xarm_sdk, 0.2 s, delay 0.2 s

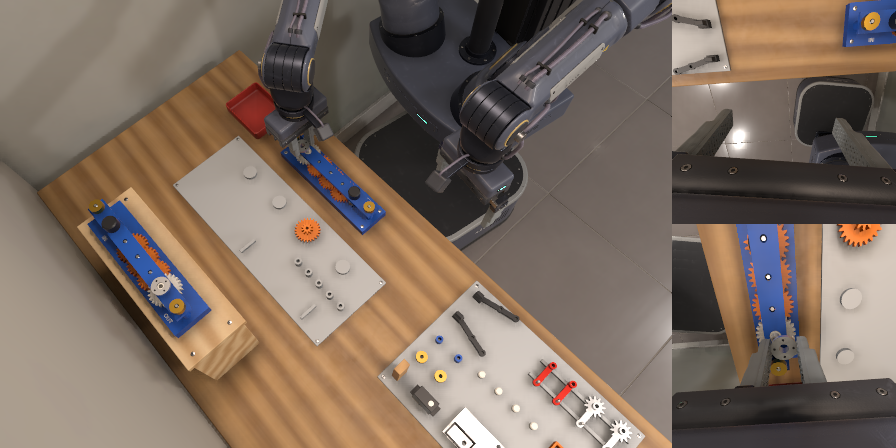R 497 67 88, 0 0 -100, 99 16 0, 27. L 342 355 170, 0 0 -100, 0 -100 0, 110. Base. Camera 721 604 990, -19 -36 -91, -84 55 -4
right.set_servo_cartesian([496.7, 67.1, 87.5, 179.8, 0.3, 99.1])
right.set_gripper_position(208)
left.set_servo_cartesian([341.8, 355.1, 169.6, 179.9, 0.1, 0.0])
left.set_gripper_position(850)
base.move(0.0, 0.0, 0.0)

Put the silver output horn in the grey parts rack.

right.set_servo_cartesian([567.6, 71.3, 83.7, 179.7, 0.2, 99.1])
right.set_gripper_position(170)
left.set_servo_cartesian([342.3, 355.2, 169.3, 180.0, 0.1, 0.0])
